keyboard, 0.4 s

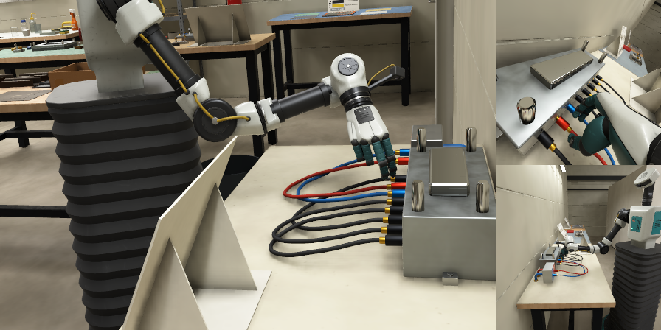R 252 432 1302, 22 98 0, 0 0 -100, 30, tips 15 24 124, 24 69 125, 6 70 126, -10 40 66, -22 39 59. Base. Camera 521, -3 29 96, 100 9 0

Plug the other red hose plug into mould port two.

> d7 f27 s2 e11
